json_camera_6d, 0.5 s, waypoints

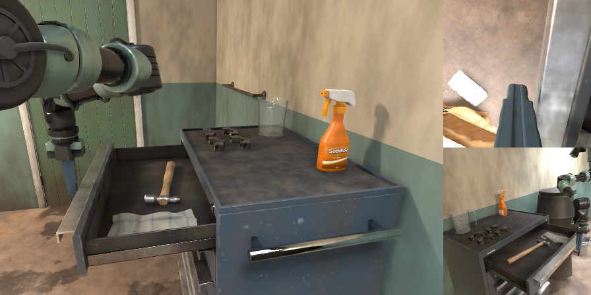R -401 114 762, -2 95 30, 97 -6 24, 0. Camera 405, 2 -95 -30
{"arm": {"position": [-0.401, 0.114, 0.762], "rotation": [-0.250, -0.298, 0.921, 0.968, -0.062, 0.243], "gripper": 0.000}}

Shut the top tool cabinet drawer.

{"arm": {"position": [-0.386, 0.114, 0.765], "rotation": [-0.251, -0.298, 0.921, 0.968, -0.062, 0.243], "gripper": 0.000}}
